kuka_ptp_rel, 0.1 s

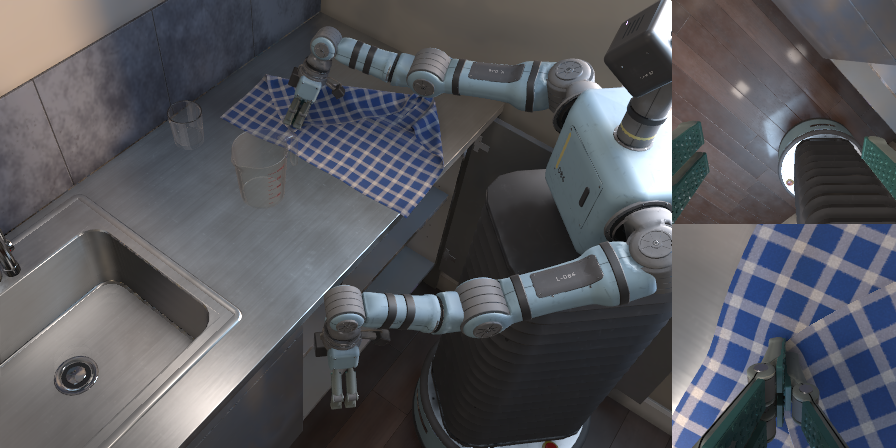R joints 70 29 26 20 -81 -11, 578 -462 935, 33 3 -94, -25 -96 -11, 0. L joints 63 0 42 0 -106 0, 552 212 911, 0 0 -100, 0 -100 0, 120. Torso joints 343. Camera 675 782 2090, -11 -61 -78, -99 13 4

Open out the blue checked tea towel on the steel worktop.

R: PTP_REL {A1 -0.18, A2 0.02, A3 0.38, A4 0.07, A5 -0.19, A6 0.09}
R: GRIP(2.9)
L: PTP_REL {A1 -0.07, A2 0.01, A3 0.17, A4 0.01, A5 -0.09, A6 -0.01}
